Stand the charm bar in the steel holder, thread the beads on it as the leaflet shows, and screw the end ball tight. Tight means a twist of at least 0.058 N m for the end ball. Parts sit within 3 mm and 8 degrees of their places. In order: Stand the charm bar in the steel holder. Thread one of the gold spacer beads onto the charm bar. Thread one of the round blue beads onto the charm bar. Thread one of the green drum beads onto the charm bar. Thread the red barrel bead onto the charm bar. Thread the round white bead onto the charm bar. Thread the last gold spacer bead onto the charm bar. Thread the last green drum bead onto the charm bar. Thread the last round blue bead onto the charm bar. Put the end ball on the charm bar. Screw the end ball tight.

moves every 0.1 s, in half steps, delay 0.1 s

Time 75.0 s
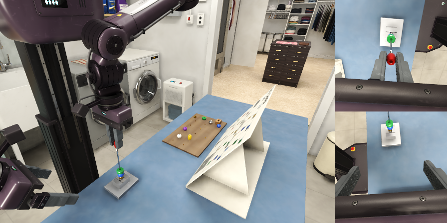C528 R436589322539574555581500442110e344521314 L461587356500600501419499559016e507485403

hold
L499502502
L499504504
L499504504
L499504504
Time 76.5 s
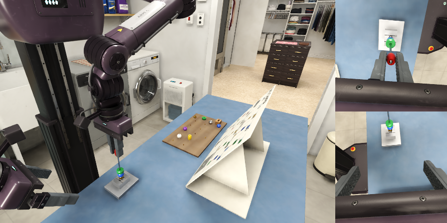C528 R436589322539574555581500442110e344521314 L460595355500600501419499559016e506490402

L501522503
L499524502
L499526502e490510492
L499524502
L499522504
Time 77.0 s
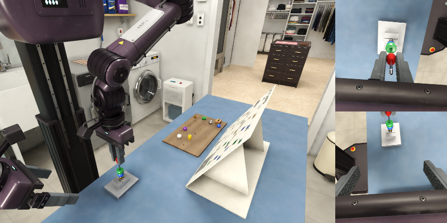C528 R436589322539574555581500442110e344521314 L460602355500600501419499559016e504493402

L499524504
L501522503
L502518501
L499514502
hold
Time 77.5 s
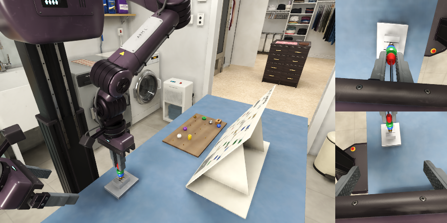C528 R436589322539574555581500442110e344521314 L460608355500600501419499559016e502497401

hold
hold
L499498502500500500517
hold
hold
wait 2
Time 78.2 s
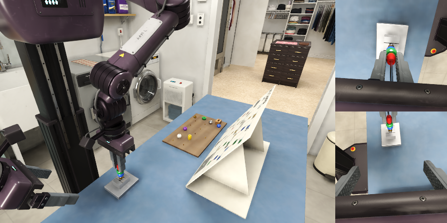C528 R436589322539574555581500442110e344521314 L460609355500600501419499559022e502497401

hold
hold
hold
L506494513
L514486522
L522476530
